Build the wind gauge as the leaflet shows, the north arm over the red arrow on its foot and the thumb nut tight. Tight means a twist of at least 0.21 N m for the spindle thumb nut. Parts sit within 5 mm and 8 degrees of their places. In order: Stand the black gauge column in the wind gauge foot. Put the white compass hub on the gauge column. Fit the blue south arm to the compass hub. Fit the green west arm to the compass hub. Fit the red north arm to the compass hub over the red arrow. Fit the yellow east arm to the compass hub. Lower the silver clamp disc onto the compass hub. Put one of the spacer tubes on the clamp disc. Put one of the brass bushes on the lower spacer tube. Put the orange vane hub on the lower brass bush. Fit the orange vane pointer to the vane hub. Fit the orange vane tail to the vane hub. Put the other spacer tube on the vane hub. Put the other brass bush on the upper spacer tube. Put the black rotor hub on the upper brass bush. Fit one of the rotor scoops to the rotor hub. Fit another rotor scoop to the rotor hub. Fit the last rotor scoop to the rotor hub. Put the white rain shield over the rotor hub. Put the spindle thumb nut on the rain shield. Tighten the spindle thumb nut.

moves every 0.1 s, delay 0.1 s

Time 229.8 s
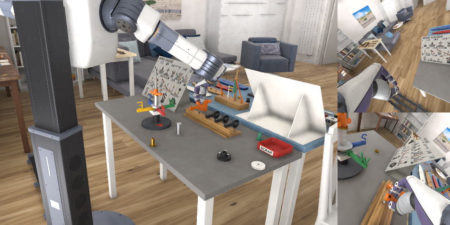C522 R543622609497600498453501588010t515534624i524560626m506558625r490542556l478541551e539555516 L372523650514599498487500401000t515462625i516444626m506456574r490460566l478461559e292496584

R457464482501527501500e505498456
R457464482501528501500t501513496i498492497m500494497r500501500e497506464
R457464483500529501500t502514496m500493497e495508475
R457465484500529501500e493510486
R457465484500529500500e491513496
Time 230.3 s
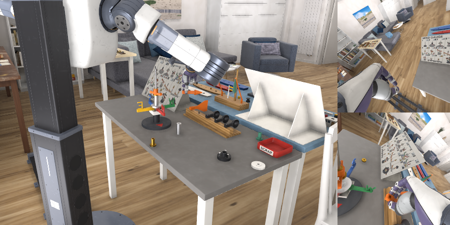C522 R522604600496600500500500600010t515534624i524560626m506558625r490542556l478541551e541554496 L371523649514599498487500401000t515462625i516444626m506456574r490460566l478461559e292496583

R457466483500530500500
R456472483500532499500
R456481484499532498500
R459494486499530496500
R463505487498528496500
